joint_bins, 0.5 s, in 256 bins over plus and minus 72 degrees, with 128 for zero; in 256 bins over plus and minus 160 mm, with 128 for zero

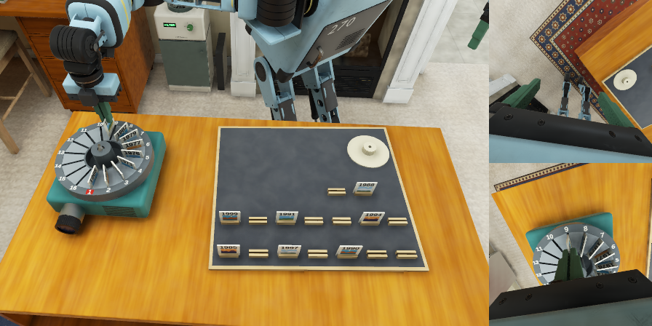R joints 109 140 -84 93 -87 93 -8, 12 -731 161, 0 0 -100, 62 79 0, 2. L joints 124 37 -75 113 108 -106 80, 407 145 284, 0 0 -100, 0 -100 0, 110. Torso joints 438. Base. Camera 736 -804 818, -50 34 -80, 56 83 0

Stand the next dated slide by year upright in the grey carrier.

128 128 126 128 128 127 128 1 128 128 128 128 128 128 128 255 128 128 128 128
